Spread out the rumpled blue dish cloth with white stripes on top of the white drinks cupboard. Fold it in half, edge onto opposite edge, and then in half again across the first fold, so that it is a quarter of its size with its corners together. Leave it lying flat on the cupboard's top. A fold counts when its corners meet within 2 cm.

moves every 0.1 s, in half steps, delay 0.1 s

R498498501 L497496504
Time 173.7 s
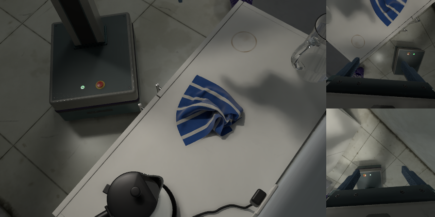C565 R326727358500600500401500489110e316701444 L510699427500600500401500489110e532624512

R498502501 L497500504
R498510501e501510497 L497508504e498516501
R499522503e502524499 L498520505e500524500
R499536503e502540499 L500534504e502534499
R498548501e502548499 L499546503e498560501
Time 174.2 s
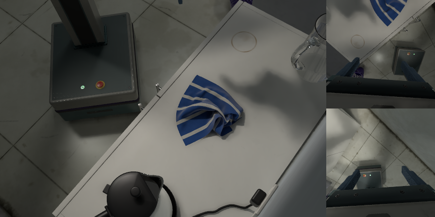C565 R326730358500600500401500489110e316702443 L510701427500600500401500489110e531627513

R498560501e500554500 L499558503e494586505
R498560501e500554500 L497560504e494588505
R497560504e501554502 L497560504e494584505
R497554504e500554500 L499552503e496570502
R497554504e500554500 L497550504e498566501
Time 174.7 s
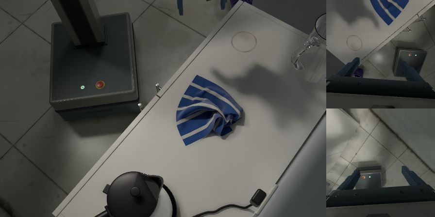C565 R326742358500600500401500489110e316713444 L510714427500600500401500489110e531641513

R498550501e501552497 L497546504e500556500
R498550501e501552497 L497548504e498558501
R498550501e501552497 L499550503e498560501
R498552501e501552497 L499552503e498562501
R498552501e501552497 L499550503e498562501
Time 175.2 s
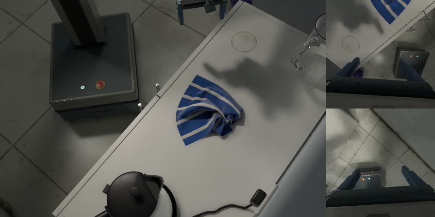C565 R326754358500600500401500489110e316725444 L510725427500600500401500489110e531653513

R498550501e501552497 L499548503e498560501
R498548501e501552497 L497546504e500556500
R498548501e501552497 L497548504e500556500
R499550503e502552499 L497550504e500558500
R499550503e502552499 L499550503e500556500
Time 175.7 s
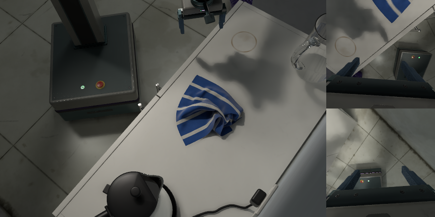C565 R326765358500600500401500489110e316736444 L510736427500600500401500489110e531664513

R499548503e502552499 L499548503e500554500
R498542501e500552496 L499540503e503538496
R498532501e500546496 L497530504e506520495
R498520501 L499516503e504510495
hold
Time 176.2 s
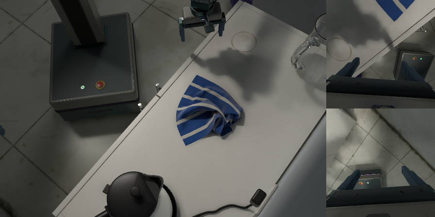C565 R326775358500600500401500489110e316747444 L510746427500600500401500489110e531672513

hold
L498498505
hold
hold
hold
L499498485499492498460
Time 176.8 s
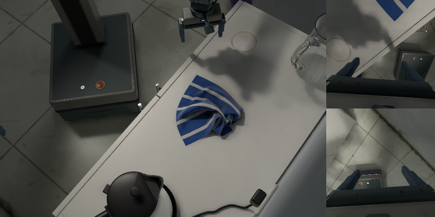C565 R326775358500600500401500489110e316749443 L510747427500600500401500489110e532672512

L497500463496484497460
L494502436494472497460
R498498501 L492504412492462493500
L488506391491454491500
L487506376491448491460
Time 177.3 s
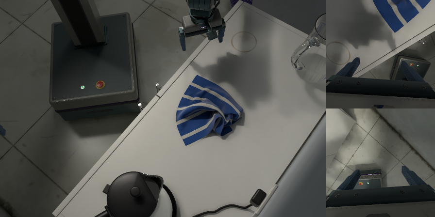C565 R326775358500600500401500489110e316749443 L510747418502600498403501476100e523702508

L485504368491444491460
L486504365490442489460
L486504365490442489461
L487504367490442489500
L487504367490442489500
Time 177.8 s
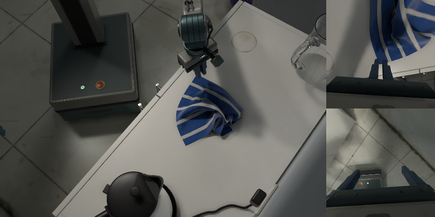C565 R326775358500600500401500489110e316749443 L507749391509599493420504440000e498730477

L487504367490442489500
L488504369490442489500
L488502369487444489500
L490504377488446490500
L491506392490452489500
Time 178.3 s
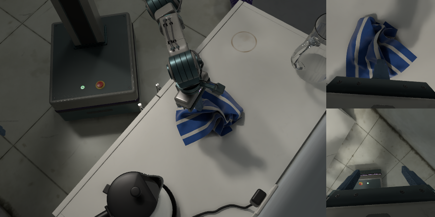C565 R326775358500600500401500489110e316749444 L505751363519598493452503413000e478731449

L493510418492462493500
L495518446495476494500
L496526471495488496500
L498532488
L500534496497498499500
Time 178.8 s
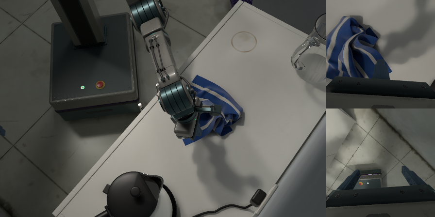C565 R326775358500600500401500489110e316749444 L504754346525597494475501403000e468724434

L498534501
L498528501
L497520504
hold
hold
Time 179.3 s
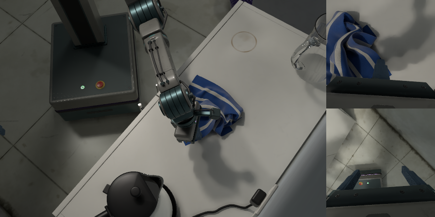C565 R325775358500600500401500489110e316749444 L504759345526596492476499403000e467725434

L496510502
L491504500503506501500
L471502492503522501500
L450500486503540501500
L426500480501560502500
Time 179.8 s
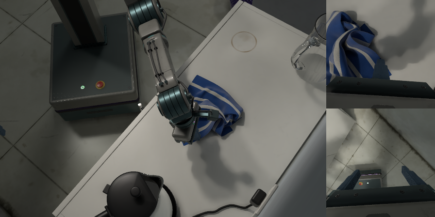C565 R326775358500600500401500489110e316749443 L502759344525596492470500405000e466725434

L412500478500572500500
L402500486500576500500
L396500496500576500500
L398500508500570500500
L405500513500564500500
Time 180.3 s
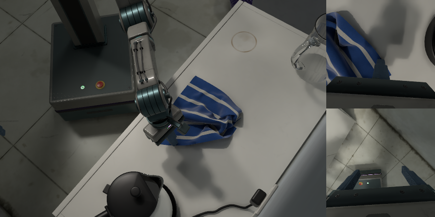C565 R325775358500600500401500489110e316749443 L483759341518596481427500431000e458731436

L426498514500550500500
L449492511502536499500
L472474508
L491452505
L514438510500498500500
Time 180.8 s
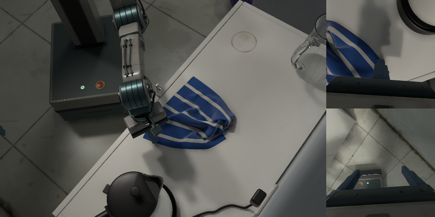C565 R325775358500600500401500489110e316749444 L471757343512596477411501455000e452736440

L538436521500492500500
L571452537501482502500
L597470548499474503500
L616484559500470500500
L622488561500470500500
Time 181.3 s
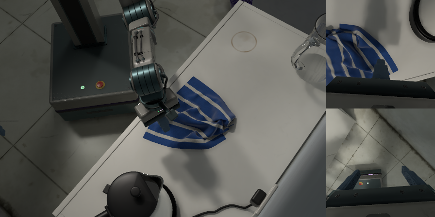C565 R325775358500600500401500489110e316749444 L486747350515596478417500444000e465733443

L623486562500470500500
L622486561500468500500
L616486559500470500500
L607488555500472500500
L588490547500478500500
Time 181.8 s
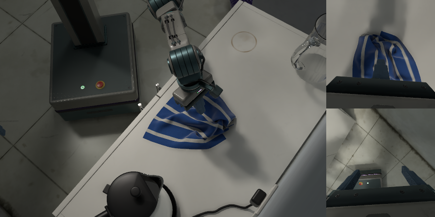C565 R326775358500600500401500489110e316749444 L509745361518597482430500429000e481730451

L565492534500482500500
L537494519
hold
L502496504
hold
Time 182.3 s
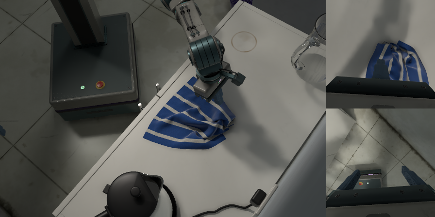C565 R326775358500600500401500489110e316749444 L520744366520597484437500422000e491727457

hold
hold
hold
L496494505
hold
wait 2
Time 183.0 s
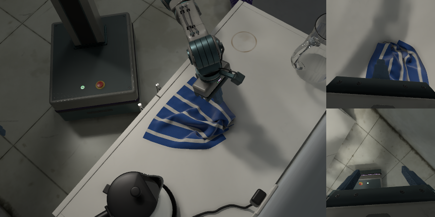C565 R326775358500600500401500489110e316749443 L520744367520597484437500422000e491727457

L498496501
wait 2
L509498486505500504540
L519504472507500510540
L521514467508500511540
L516528474507500510540
L509538486505500504540
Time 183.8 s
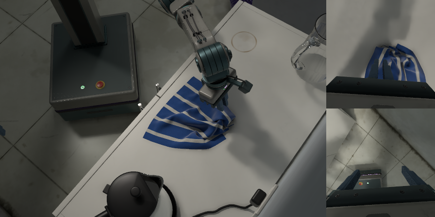C565 R326775358500600500401500489110e316749444 L523746362515598488437500422021e490724452

L504544495501500502528
L500544500
L498540501
L496526502
hold
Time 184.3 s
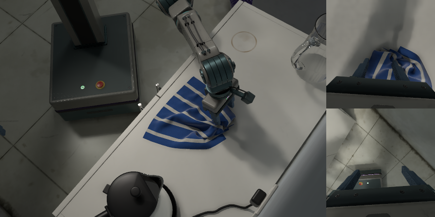C565 R326775358500600500401500489110e316749444 L524756361513598489437500422060e488725450

hold
L499496503
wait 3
L498496501500500500460
L498496501500500500460
L498496501500500500460
hold
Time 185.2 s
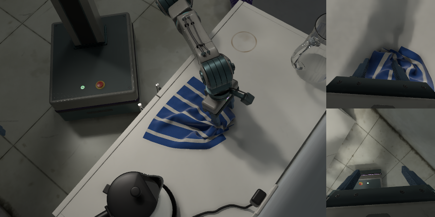C565 R326775358500600500401500489110e316749444 L524756361513598489437500422060e488725451

hold
L498496501500500500490
L498496501500500500490
L498496501500500500490
L497496504500500500490
L497496504500500500490
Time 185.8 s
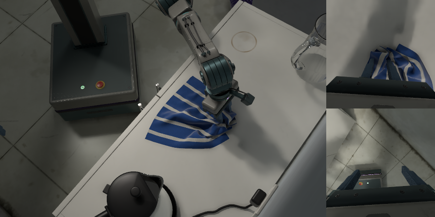C565 R326775358500600500401500489110e316749444 L524756361513598489437500422033e488725450

L499496503500500500490
L498496501500500500490
L498496501500500500490
L498496501499500498493
L499496503499500498493
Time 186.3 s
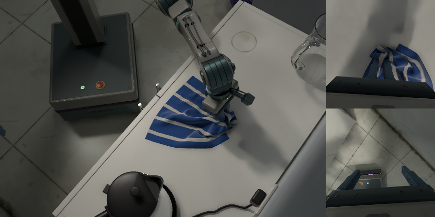C565 R326775358500600500401500489110e316749444 L524756361513599489437500422013e488725450

L499496503500500500493
hold
hold
hold
hold
